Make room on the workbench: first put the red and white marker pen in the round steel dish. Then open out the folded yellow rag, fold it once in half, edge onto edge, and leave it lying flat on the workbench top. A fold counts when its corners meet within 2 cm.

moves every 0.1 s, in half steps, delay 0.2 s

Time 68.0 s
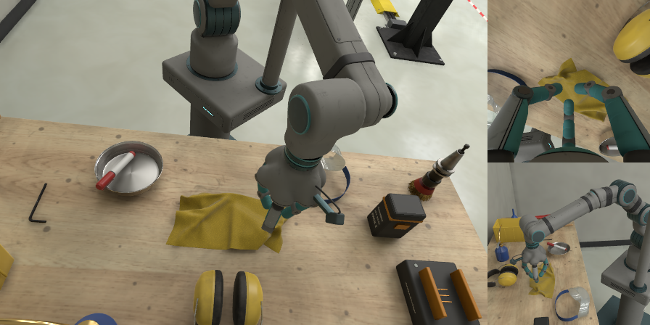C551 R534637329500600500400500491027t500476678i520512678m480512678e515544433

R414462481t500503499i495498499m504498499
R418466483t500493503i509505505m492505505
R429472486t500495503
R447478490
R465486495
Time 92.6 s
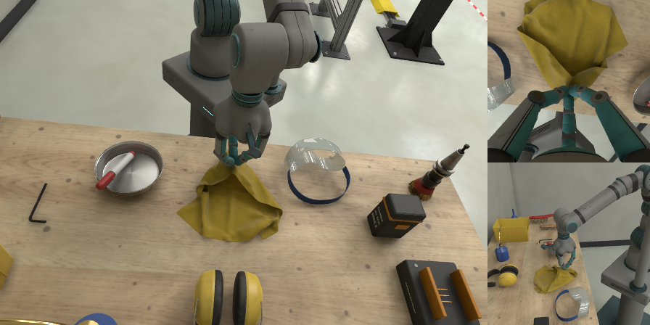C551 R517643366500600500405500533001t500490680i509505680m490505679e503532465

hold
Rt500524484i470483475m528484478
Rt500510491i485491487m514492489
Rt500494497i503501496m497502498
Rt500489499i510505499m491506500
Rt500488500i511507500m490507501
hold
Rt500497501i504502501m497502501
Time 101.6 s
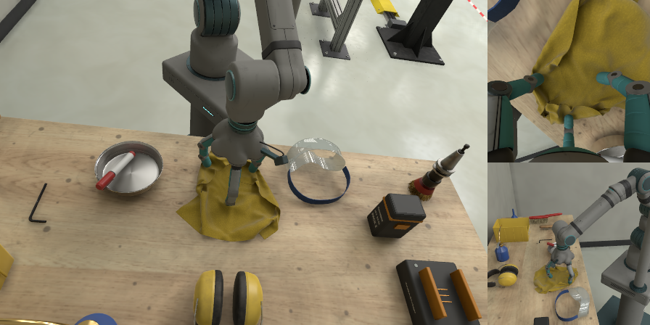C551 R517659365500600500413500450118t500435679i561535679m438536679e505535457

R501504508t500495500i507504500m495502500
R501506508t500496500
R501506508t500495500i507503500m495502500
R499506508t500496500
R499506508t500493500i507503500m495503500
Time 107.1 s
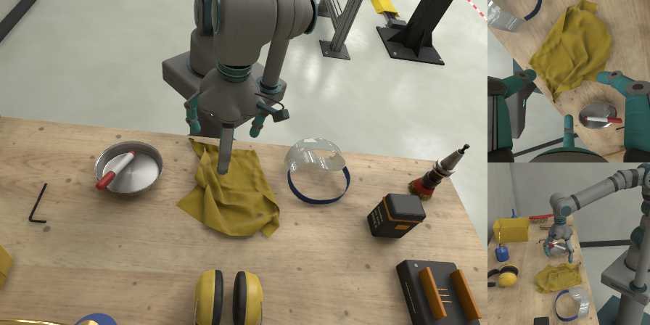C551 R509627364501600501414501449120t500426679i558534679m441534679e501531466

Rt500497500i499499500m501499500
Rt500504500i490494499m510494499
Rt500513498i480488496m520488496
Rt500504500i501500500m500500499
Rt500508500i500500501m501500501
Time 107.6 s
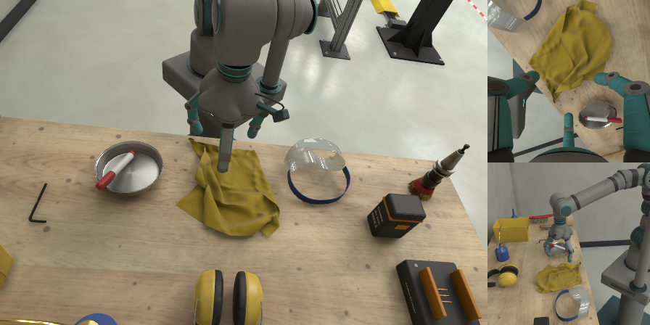C551 R509627364501600501414501449091t500437679i545526677m455526677e501531466

R500502502t500512501i495497502m506497502
R500504502500498500500t500512500i490494500m510494501
R502506504500496500500t500512500i489494500m510494500
R502508506500494500500t500513500i489494500m511494500
R502510506500492500500t500513500i489494500m511494500
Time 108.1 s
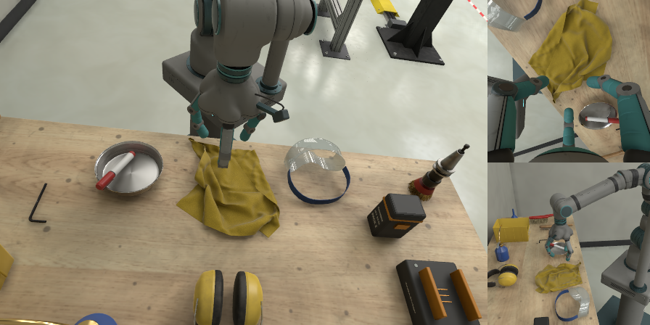C551 R509628364500600501415501448074t500450679i539523679m460523679e501531467

R503512508500490498500t500513500i489494500m511494500
R505514510500490498500t500513500i489494500m511493500
R505516510500488500500t500513500i489494500m511493500
R505518512500486500500t500508499i497498499m504497499
R505518512498486500500t500509497i489493495m511494495
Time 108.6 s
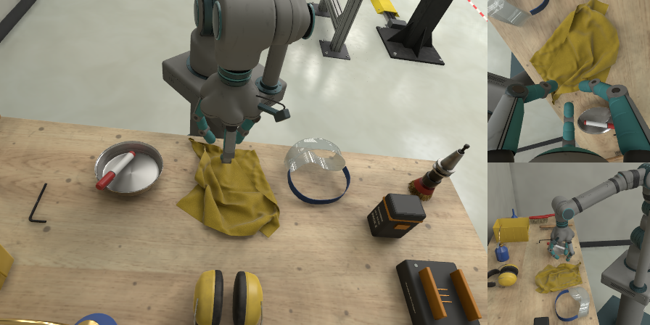C551 R510632366501600502420502440039t500470679i525515679m475514679e501531468

R505518512498486498500t500503499i498499499m502499499
R505520512500486498500t500509497i488493495m512493495
R505520514500486500500t500515493i482490489m519489489
R505520514500486500500t500498501i503502502m497502502
R505520512500486498500t500498501i502501502m498501502
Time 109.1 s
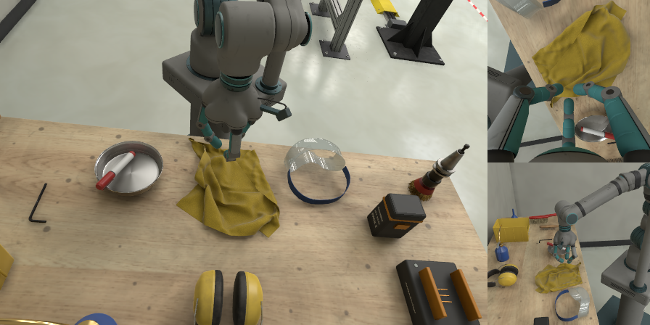C551 R512637370501600501429502430010t500483675i512507674m488507674e501531470

R505520512500486498500t500491505i511507507m489507507
R505520514498486500500
R505518512498486500500
R505518512500486500500t500499501
R505516510500488498500
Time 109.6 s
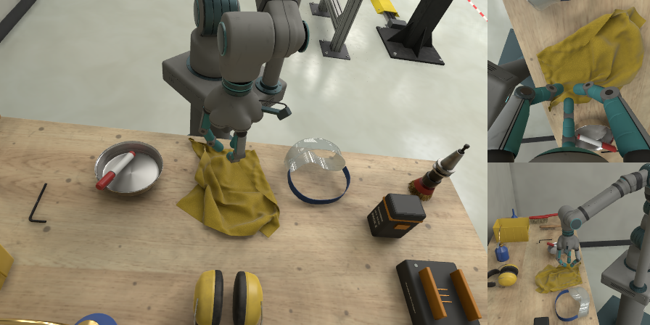C551 R513643373502600500440501420025t500478678i519511678m481511678e501531471

R505514508500490498500
R503512508500492500500
R503510508500492500500
R502508506
R502506504500496500500
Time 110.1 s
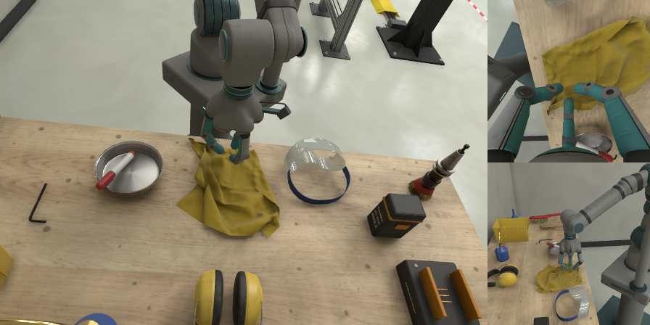C551 R514647375502600500447502415025t500477679i520511678m481511678e501532472

hold
hold
R502502502500504500500
R504506504500508500500
R506512505498514500500
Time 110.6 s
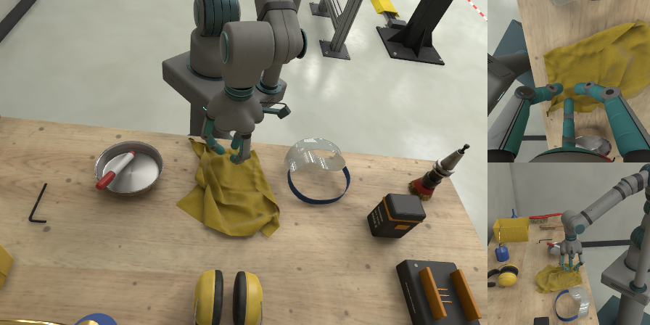C551 R515648376502600500447502415025t500477679i520511678m481511678e501532472

R508516505498520500500
R508520505500522500500
R508524505500520498500
R506526503500512498500
R502524502
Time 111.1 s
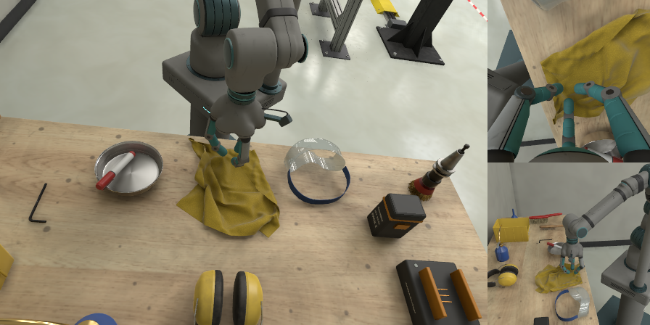C551 R517653377502600500434501425025t500477679i520511678m481511678e501532471

R500516502
hold
hold
hold
R500502500
R500506500
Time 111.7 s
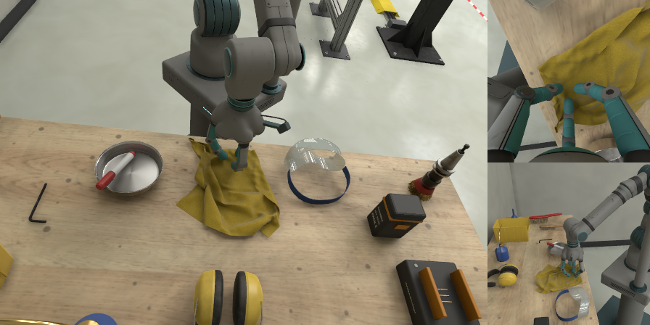C551 R517656378503600499432501426025t500477679i520511678m481511678e502533470

R500508500
R500508500
R500508500500502502500
R500508500
R500508500
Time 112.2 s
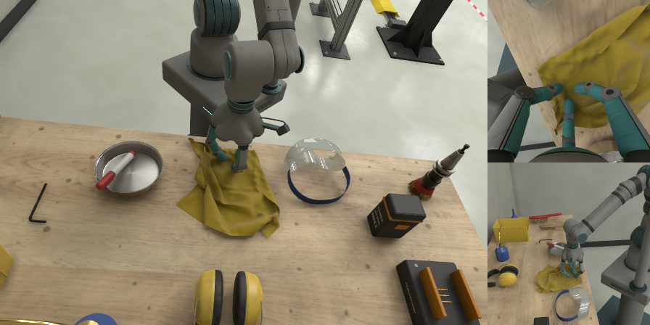C551 R517658378502600500432501427025t500477679i520511678m481511678e502533469

R500500500
hold
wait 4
Rt500497500i502501500m497502500
Rt500496500
R504502496498498500500t500494500i503502500m496502500
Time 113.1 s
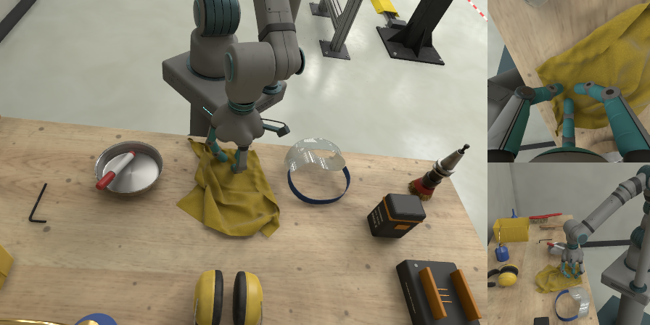C551 R517659378502600500432501427026t500477679i520511678m481511678e502533469

R505504494t500493501i504502501m496502501
R504504496t500493501i504502501m496503501
R504504496t500492501i504502500m494504501
R503504494t500491501i504502500m494505501
R505504494t500490501i506504500m492506501
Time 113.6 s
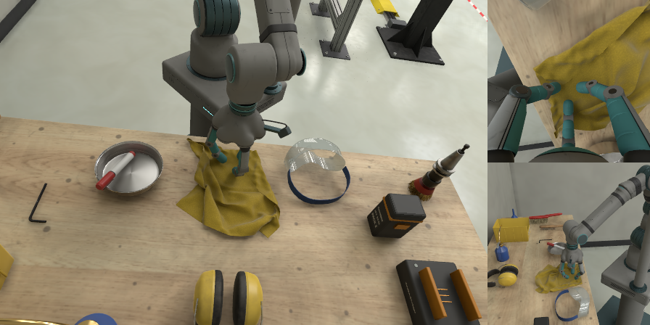C551 R518659376502600499432501426036t500471678i524514679m476513678e502533468

R506502496t500490501m491507501
R504502496t500491501i504503500m490508501
R504504496t500490501i505503500m489508501
R504504496m491507501
R504504496t500492501i505503500m490508501
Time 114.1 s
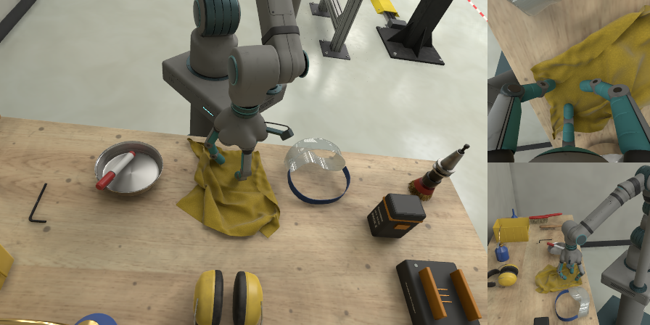C551 R519659375502600499432501426059t500458679i532519679m466519678e503533466

R503504494
R503504494t500493500i505503500m491508501
R503504494
R504504496t500493500i505503500m491508501
R504504496
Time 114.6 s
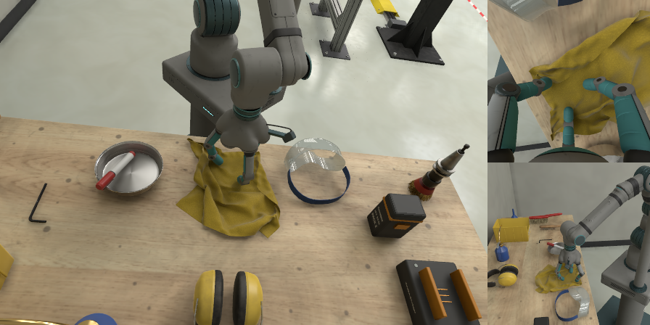C551 R521659373502600499432501426075t500450679i538522679m458524678e504534465

R502504496t500495500i498499500m493506501
R502504494t500501500i503502500m500500501
R503504494i498498499
R503504494i500500499
R504504496t500499500i503502500m500501500
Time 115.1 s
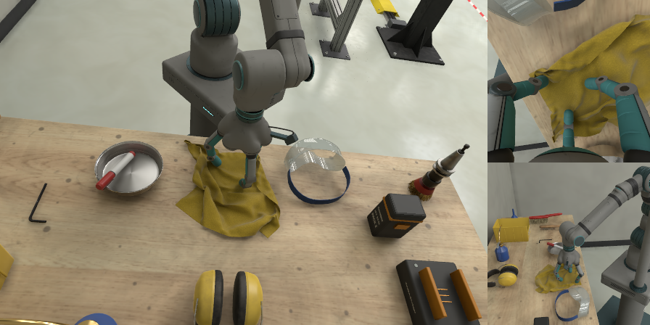C551 R521659372501600499432500426081t500448679i540523679m454526678e504534463

R504504496t500497500i508504500m499502500
R503502494i508504501
R505502494t500493501i508504501m496504501
R504504496m496504501
R504504496t500491500i505503500m493505501
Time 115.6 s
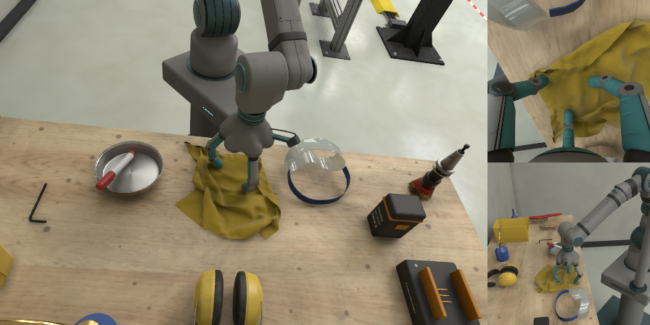C551 R522659370501600499432500426089t500445679i547527679m453527678e505534462

R503504494m493505501
R503504494t500490500i505503500m490507501
R504504496t500493500m491508501
R504504496t500492500i505503500m489509501
R504504496t500497500i505503500m489509501
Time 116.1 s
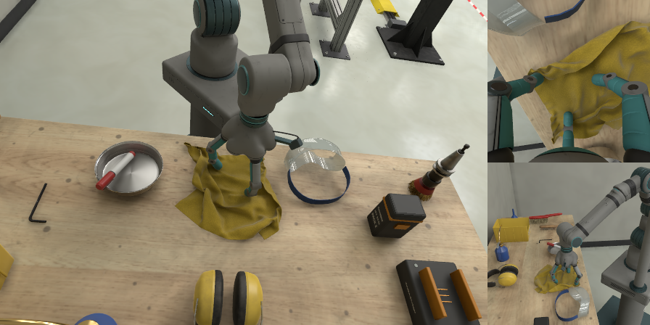C551 R524659369501600499432500426108t500433679i553530679m445530678e506535461

R504504496t500499500i505503500m490508500
R504504496t500499500i506504500m490507500
R504504496
R504504496t500496500i505503500m493505499
R504502496m496504499
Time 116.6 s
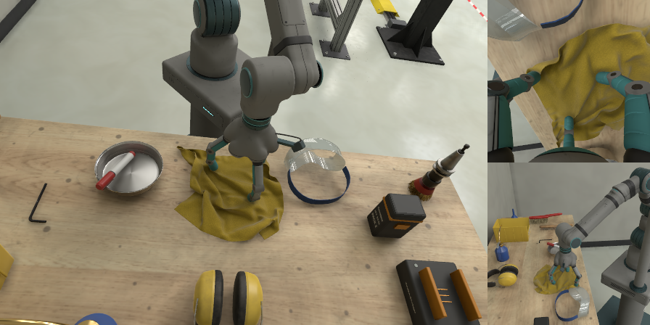C551 R525659367501600499432500426127t500429679i561535679m432539679e506535459

R504502496t500495500i505503500m496504500
R504502496t500495500m498502500
R503502494t500493500i504503500m498502500
R503502494t500495500i503502500
R504502496t500495500i504502500m498502501
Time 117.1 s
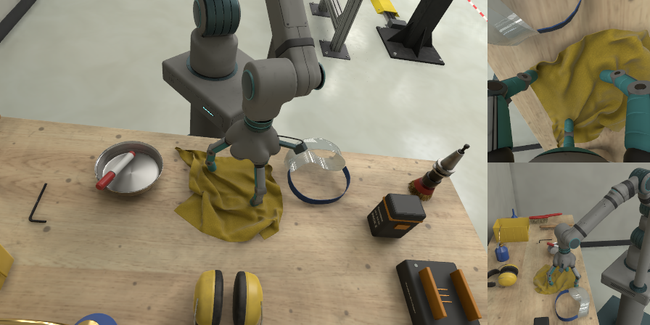C551 R526659366501600499432500426139t500423679i566538679m428542678e507535458

R504502496t500496500i504502500
R503502494500500498500t500495500i504502500
R503502494t500494500i504502500m499502501
R503502494t500494499i504502499m499502500
R505502494i504502499m499502500
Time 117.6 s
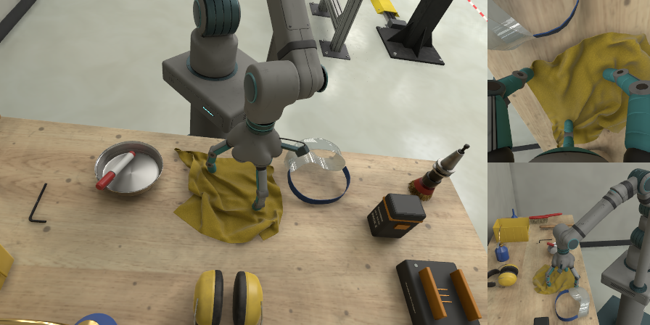C551 R527659364501600499432500427150t500415679i571541679m424544679e508536456

R505504494t500498500i504502500m499502500
R503502494t500498500i504502500m498502500
R504502496t500499501i503502500m499502501
Rm500501501
R502502498m502500501
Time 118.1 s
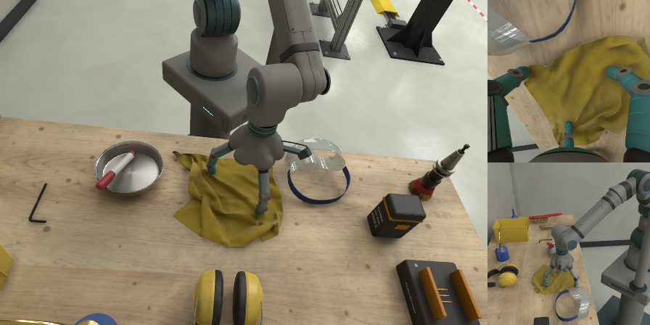C551 R528659363501600499432500427161t500410679i577544679m419546678e508536455

R500502498
Rm504499501
hold
Rm505499501
R500498500500500500500
R500490500500500498500m506499501
R500478498m503499500
R496456496m500499500
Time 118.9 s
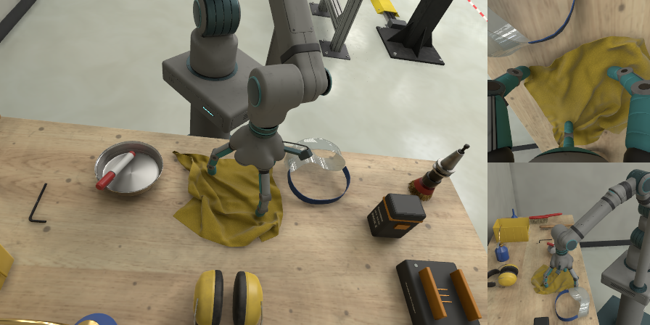C551 R528658363501600500432500427159t500410679i577545679m423546679e508536455

R490438495t500503500i497498500m501498500
R477430486500506500500t500511500i490494500m509494500
R464434477500516500500t500511500i490494500
R451440466502524500500t500509500i489494500m509494500
R441446461502526502500t500505500i489494500m509494500
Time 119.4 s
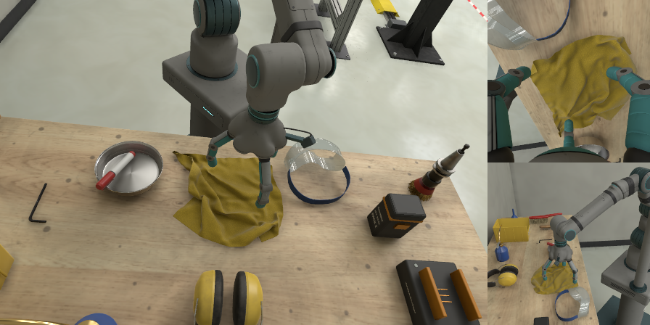C551 R524644360502600499430500429146t500417679i572541679m429542679e505534459

R439452461502524502500t500504500i489494500m509494500
R445458464500522502500t500505500i490494500m510495500
R460468471500518502500t500507500i490494500m510495500
R472478480500510502500t500509500i490494500m510494500
R485488491500506500500t500509500i490494500m510494500
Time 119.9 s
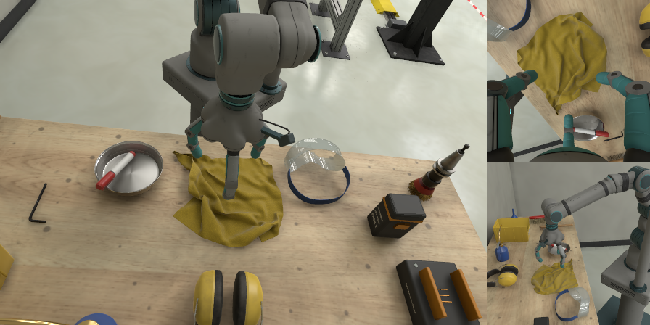C551 R509631351502600499415501447118t500426679i556533679m442533679e503534454

R496496496500502500500t500511500i490494500m511494500
R500500500t500512500i490494500m511494500
Rt500512500i490494500m511494500
Rt500512500i491495500m510494500
Rt500513500i496497500m505497500
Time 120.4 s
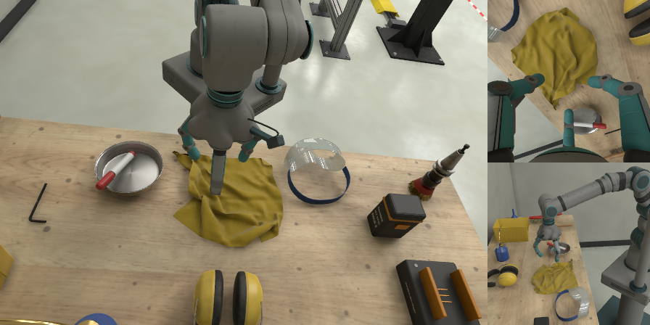C551 R506629349501600500414501450080t500444679i540523679m459524679e503534453

Rt500513500i497498500m504498500
Rt500505498i492496498m508495497
Rt500511496i483490494m517490493
R500502500500498500500t500502499i498499499m502498499
R502506500500494500500t500507499i497498499m504497499
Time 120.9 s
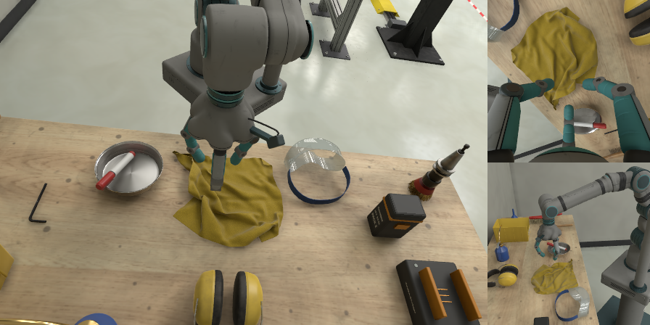C551 R507629349501600500414501450052t500459677i529517677m471517677e503534453

R506514500500486500500t500496502i507504503m493504503
R510522499498478502500t500503499i496498499m504498499
R514530499498472502500t500498502i505503502m494504502
R514532499498468500500t500500501
R514534499500466500500m494503502
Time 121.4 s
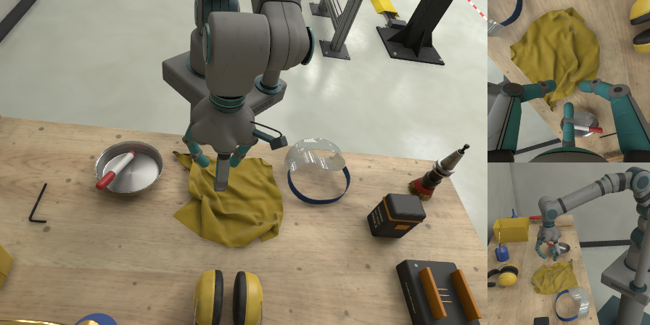C551 R509634349500600499423500436046t500464677i527516677m473516677e504535452

R516534499500466502500
R516536499498466502500
R516534499498466500500
R514534499498466500500
R514536499498466500500
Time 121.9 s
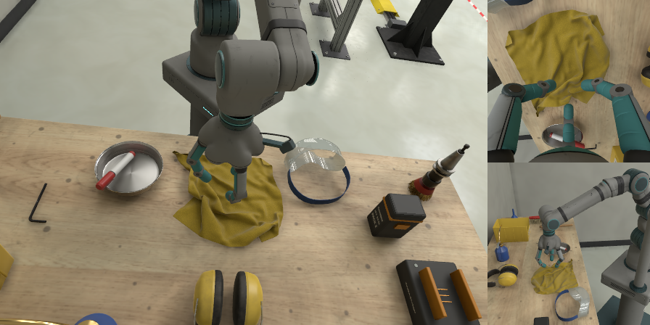C551 R512642348499600499445499417056t500462679i532519679m467519679e506536450

R514534499498466500500
R512528499498470500500
R508528499500478502500
R504532500
R502530500
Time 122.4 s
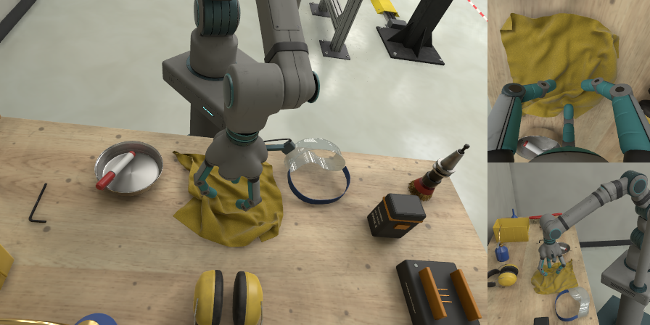C551 R516651348499600498472497404056t500462679i532519679m467518679e507538447

hold
R500502500
hold
hold
R500500500
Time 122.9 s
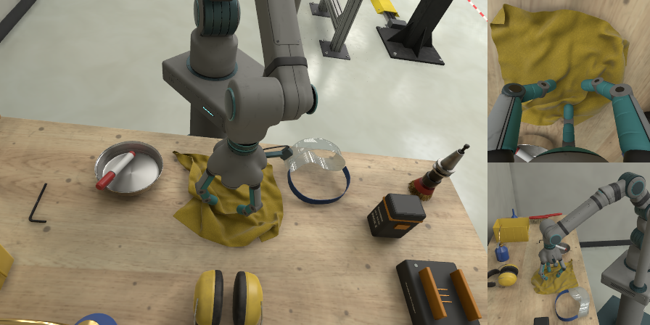C551 R516656348499600498474498403056t500462679i532519679m467518679e508539445

R500504500
R500508500
R500508500500500498500
R500508500
R500508500
R500508502
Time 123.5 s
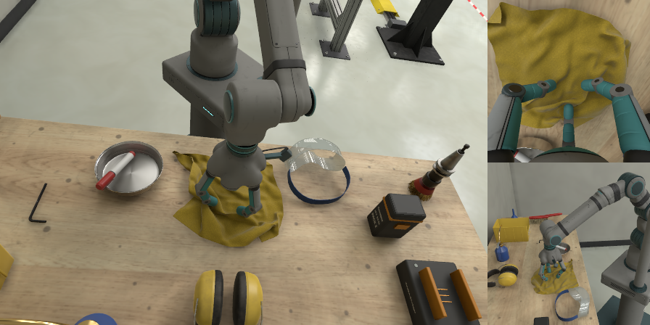C551 R516658348500600498474498403056t500462679i532519679m467518679e508540445

R500508502
R500510500
R500498500
hold
R500500500t500500501
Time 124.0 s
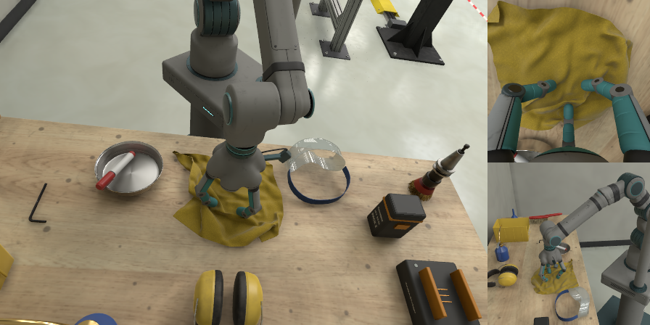C551 R516659348500600498474498403055t500462678i532519679m467518679e508540444

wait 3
Rt500497500i503501500m498502500
R500502496t500496499
R498504494498500502500t500493499i504503500m496503500
R498504494t500493500i503502500
R498502494t500492500i504503500m495503500
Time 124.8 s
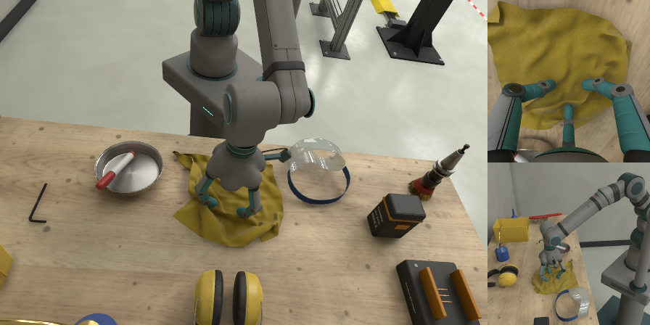C551 R516659347500600498474498403060t500460678i535520679m466520679e508540444

R498502494t500492501
R498504494t500491501i505503500m495503500
R498504496t500492501
R500504496t500491501i505503500m495503500
R500504496t500492501m497502500
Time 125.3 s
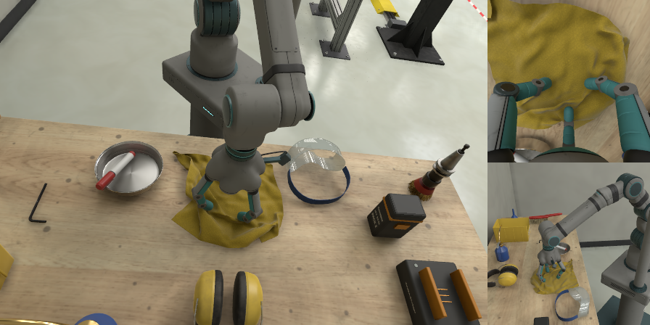C551 R516659345499600498474497403075t500451678i540523679m460523679e508540443

R498504494t500490501i505503500m495503500
R498504494m497502500
R498504496t500491501i505503500m495502500
R498504496
R498504496t500492501i505503500m495503500
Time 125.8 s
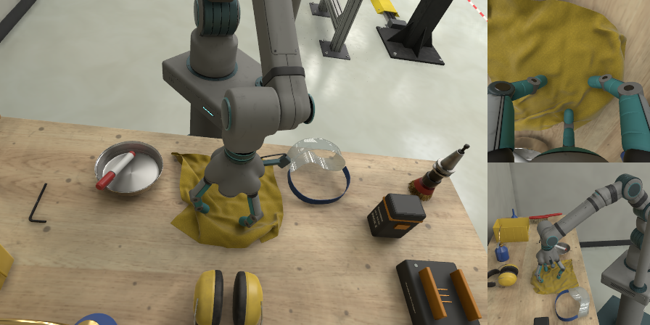C551 R515659344499600498474498403090t500442678i546527679m454527679e508541441

R498506496i503502500
R498506496t500493500i505503500m495503500
R498504496i503502500m497502500
R498504496t500493500i505503500m495503500
R500504496t500495500i503502500
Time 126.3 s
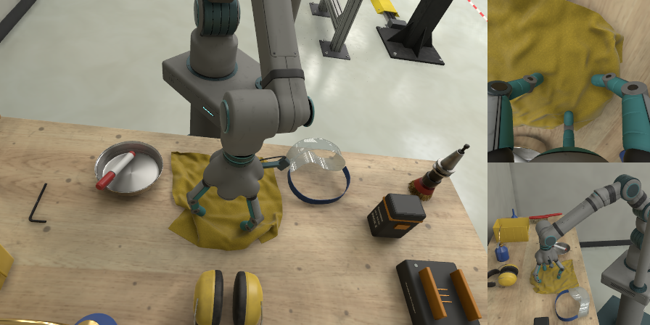C551 R515659342499600498474498403104t500435679i552530679m448530679e508542440

R500504496t500494500i505503500m495503500
R498504496m495503500
R498504494t500494500i505503500m493504500
R498504494m493504500
R498504496t500494500i505503500m491506500
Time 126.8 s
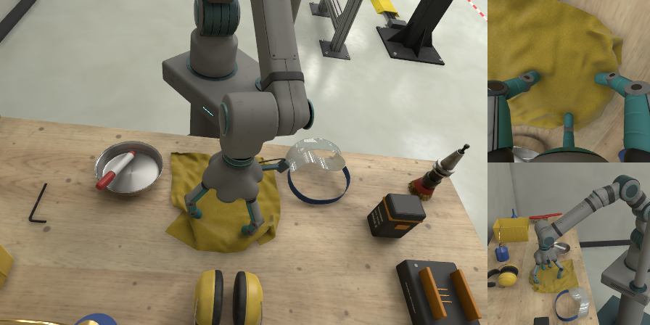C551 R514659340499600498474498403117t500428679i558534679m443533679e508542439

R498504496t500496500m492506500
R498504494t500494500i505503500m490508500
R498504494m491508499
R498504494t500493500i506503500m488509499
R498504494t500493500i506503500m489509499
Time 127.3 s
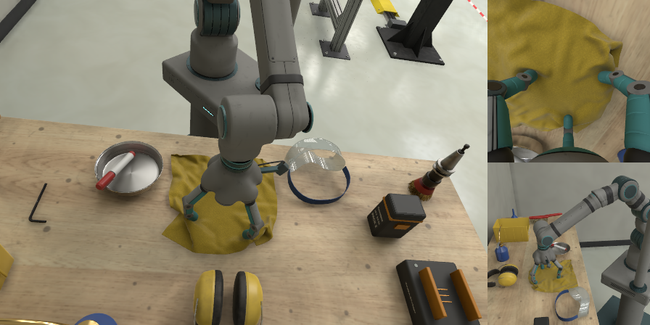C551 R514659339499600498474498403128t500423679i563537679m436535679e508543437

R498504494t500491500i509505500m487511499
R498504494t500491500m487512498
R498504494t500490500i510505500m485513498
R498504494t500491499i508505499
R498504494t500489499i509505499m485512497
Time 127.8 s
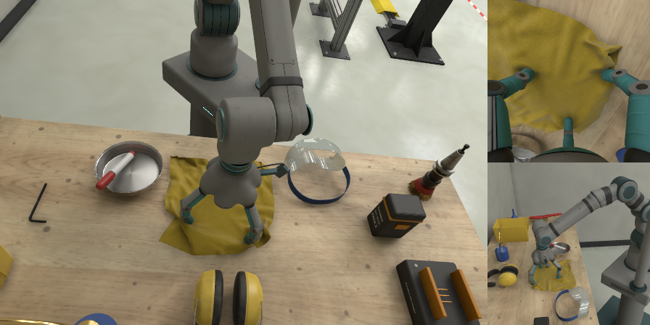C551 R514659337499600498474498403143t500418679i570541679m430540679e508544436

R498504494i509505499
R498502494t500491499i511505499m485510496
R498502494
R498502494t500494499i501500500m498500500
R498502494t500497499i497499500m506495502
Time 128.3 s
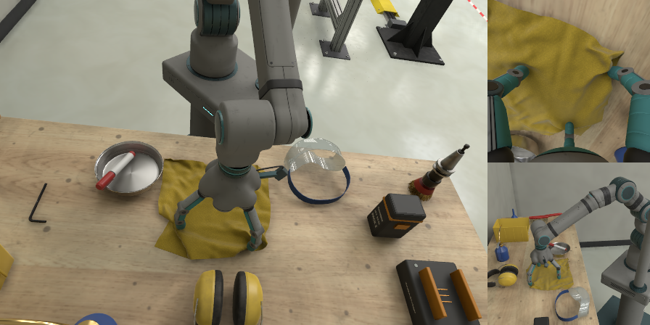C551 R513659336499600498474498403173t500406678i581547678m414552676e509544435

R498502494t500496499i499500501m505495503
R498502494t500498500m504496503
R498502494t500497500i503502500m499500501
R500502494t500499501i502501500
R500502494t500498501i504502500m496503500
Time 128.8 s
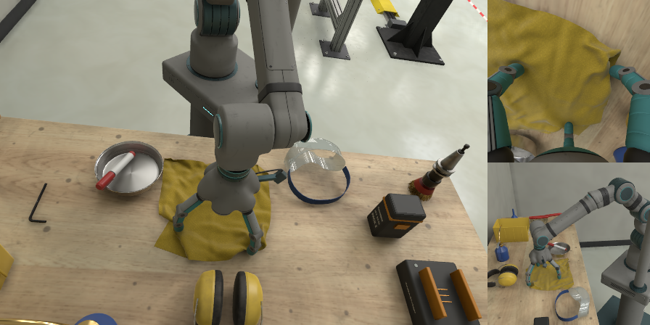C551 R513659334499600498474498403173t500400677i581547679m418547679e509545433

R498502494
R498504494t500499501i505503500m494504500
R498504494t500501502i503502500m495504500
R500504494t500501502i504502500m493505499
R500504494t500503503m495505499
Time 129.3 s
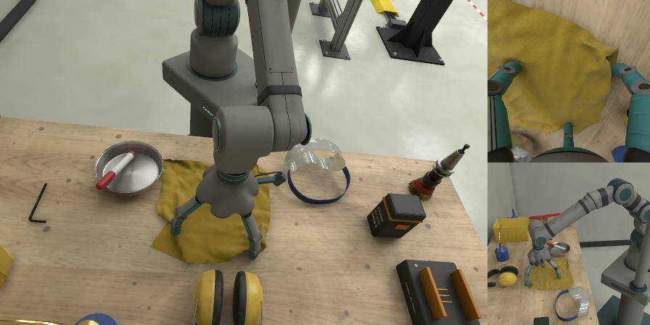C551 R512659333499600498474498403184t500395677i587550679m413549679e509546432

R498504494t500505503
hold
R500504498t500506502
Rm501499500
Rt500504501i496498501m503497501
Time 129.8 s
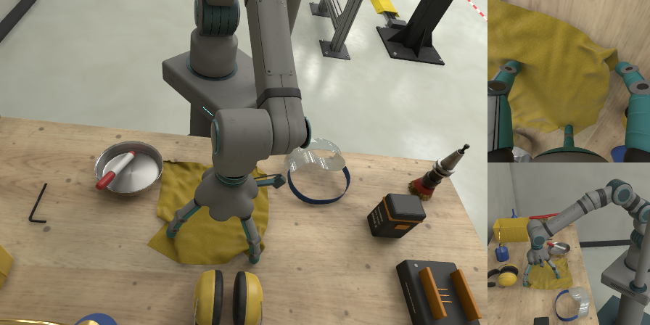C551 R512659331499600499474499403184t500395679i590552679m407555678e509547431

Rt500506502i492496503m508494503
Rt500507503i490494504m510494504
R500498500500500500500t500506502i494497502m506496502
R500492500498500500500t500504501i498499500m502499500
R500480502m499501500
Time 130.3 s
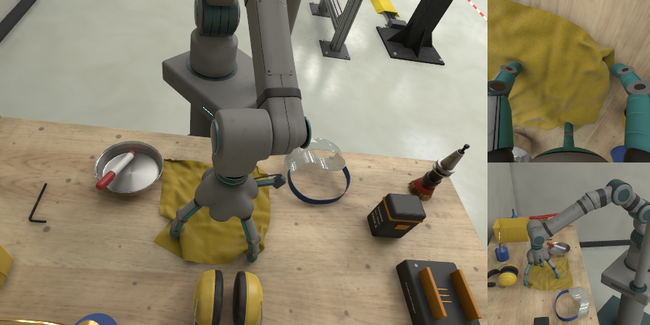C551 R512658331500600499474499403175t500399681i582547681m416548682e509547431

R500454506i502501499m498501499
R499430510t500500499i502501498m498501498
R500420520498490500500t500511498i494497498m505497497
R501422532500478500500m506497498
R499430540502472500500t500511499i492495499m508496499
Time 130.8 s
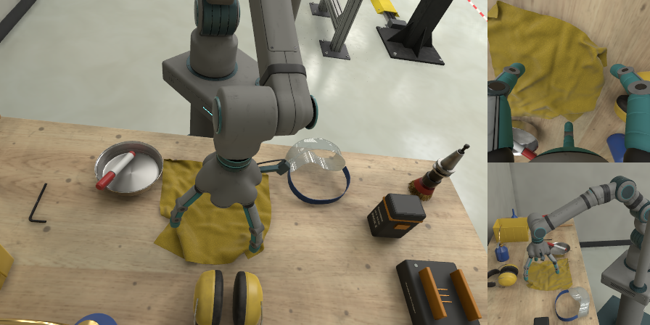C551 R512645334500600497477497403173t500403680i582547680m416548680e507542438

R499436542504472500500t500507500i491494500m509494500
R499450536504478502500t500506500i490494500m510494500
R500466526502484502500t500505500i490494500m510494500
R499484514502492500500t500506500i490494500m510494500
Rt500507500i490494500m510494500
